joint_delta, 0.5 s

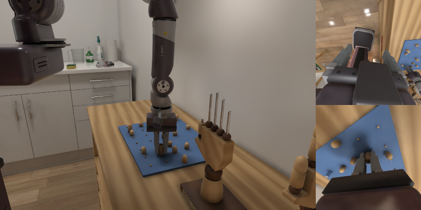R joints 87 59 30 93 1 -1 -87, 74 -508 32, 0 1 -100, 4 100 1, 18. L joints -39 18 31 97 0 33 39, 347 -48 276, 0 0 -100, 0 -100 0, 94. Torso joints 837. Base. Camera -555 -450 394, 95 -7 -31, -8 -100 0

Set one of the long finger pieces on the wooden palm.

R539315518585503578424482 B500500500
